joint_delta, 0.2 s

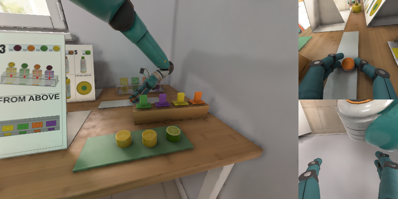R joints 161 -4 48 135 22 103 -7, 131 -310 430, 21 -9 -97, 44 90 1, 126, tips 0 -75 146, 12 74 147, -12 74 147. L joints 98 64 -117 60 -64 106 71, 376 478 23, -82 16 -56, 33 92 -21, 29, tips 0 24 146, 12 -19 146, -12 -27 148. Torso joints 410. Base. Head 52 24. Camera 157 72 214, 57 72 -41, 78 -62 0

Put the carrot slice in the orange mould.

R500500500499500501500500i500500500m500500500 L502501500505499497505483t500497499i500500499m500506498 B500500500
